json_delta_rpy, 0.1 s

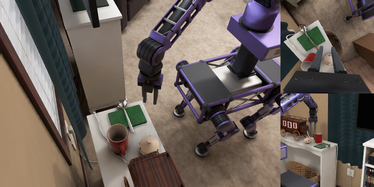R 638 209 152, -4 -3 -100, -83 56 2, 28. Camera 858 697 825, -22 -60 -76, -94 34 0

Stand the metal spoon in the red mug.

{"arm": {"position": {"x": 10.0, "y": 5.9, "z": -11.7}, "rotation": {"roll": -1.9, "pitch": -2.7, "yaw": 6.2}}}
